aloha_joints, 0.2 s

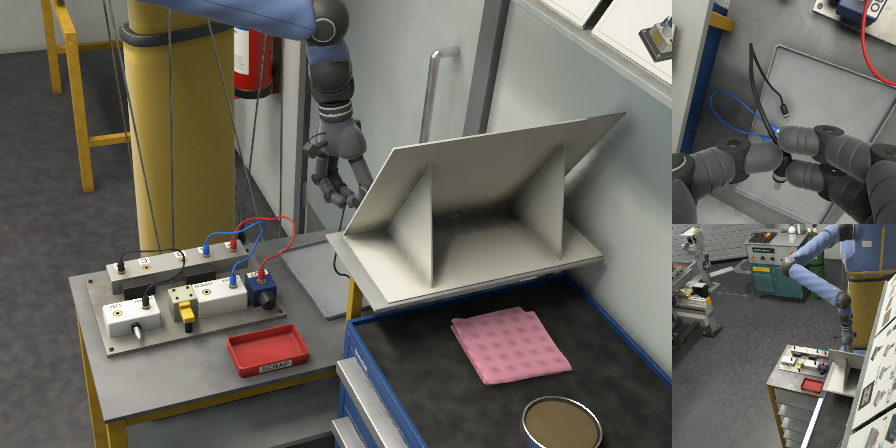R joints 89 37 -100 91 -69 -8 -43, 882 -196 203, 20 9 -98, -97 -9 -21, 0, tips 0 -13 159, 15 4 158, -15 12 161. Torso joints 907. Base. Camera 1937 -1088 1116, -63 52 -57, 60 80 6
[1.547, 0.653, -1.737, 1.592, -1.200, -0.139, -0.750, 0.00, 0.000, -0.013, 0.159, 0.015, 0.004, 0.158, -0.015, 0.012, 0.161, 0.907, 0.000, 0.000, 0.000]

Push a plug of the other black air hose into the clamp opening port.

[1.560, 0.715, -1.672, 1.703, -1.184, -0.243, -0.498, 0.00, 0.000, 0.003, 0.148, 0.015, -0.004, 0.153, -0.015, -0.005, 0.151, 0.908, 0.000, 0.000, 0.000]
